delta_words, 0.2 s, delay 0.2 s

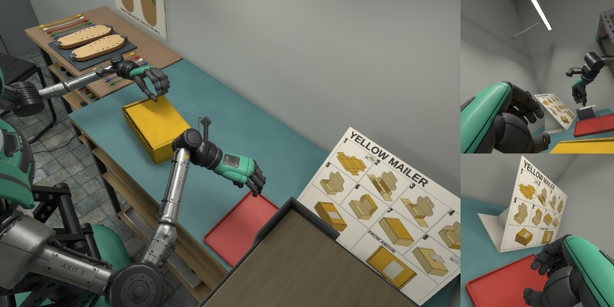R 116 679 462, 35 93 -5, 92 -36 -14, 28, tips 15 25 124, 21 69 125, 4 69 126, -12 70 122, -28 72 109. L -183 668 796, 58 45 -68, -53 84 10, 23, tips 15 -28 124, 21 -65 125, 4 -66 125, -12 -66 121, -28 -68 109. Base. Camera 826, 7 76 64, 100 -10 0

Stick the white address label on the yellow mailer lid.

R right 65 down 11 near 71 tipnear 2 cw 10 tipright 7 open 1t500500500i500499500m500500500l501500500 L right 0t500500500i500499500m500500500r500500500l500500500 B500500500
